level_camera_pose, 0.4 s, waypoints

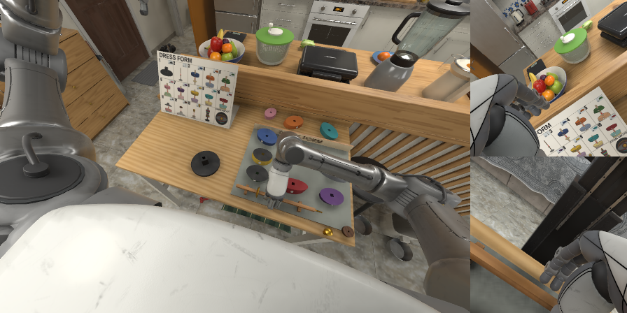R 154 618 186, 0 100 0, -32 0 -95, 38, tips 14 24 134, 26 78 135, 7 78 135, -10 44 72. L -184 134 532, 0 100 0, -31 0 -95, 104, tips 9 10 133, 25 -112 135, 7 -113 135, -11 -113 131. Base. Camera 658, 0 86 52, 100 0 0
R539655296500600500468500405038t500500500i500500500m500500500r500500500 L454533383500600500469500405104t500500500i500500500m500500500r500500500 B500500500

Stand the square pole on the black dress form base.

R539655296500600500468500405016t502512500i500488500m500487500
